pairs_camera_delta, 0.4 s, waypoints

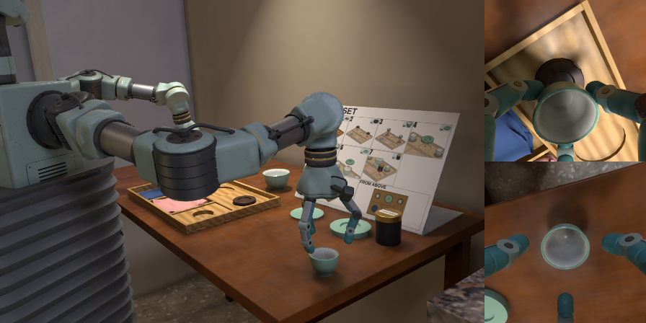R 159 148 861, 7 97 24, -98 2 20, 78, tips 0 -47 147, 41 23 147, -41 24 147. L -164 5 1508, 22 92 33, 80 -37 47, 47, tips 0 30 146, 27 -16 146, -29 -16 146. Base. Camera 442, -7 -97 -24

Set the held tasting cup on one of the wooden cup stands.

R: position x=+2 y=+31 z=+9 rotation rx=+0.0 ry=+0.1 rz=+0.0 grip=-1 thumb thumb_x=+0 thumb_y=+0 thumb_z=+0 index index_x=+0 index_y=+0 index_z=+0 middle middle_x=+0 middle_y=+0 middle_z=+0 | L: position x=+5 y=+25 z=+6 rotation rx=+0.1 ry=+0.5 rz=-1.9 grip=-15 thumb thumb_x=-1 thumb_y=-7 thumb_z=-2 index index_x=-7 index_y=+3 index_z=-2 middle middle_x=+11 middle_y=+7 middle_z=-3 | base forward=+0 left=+0 turn_left=+0.0
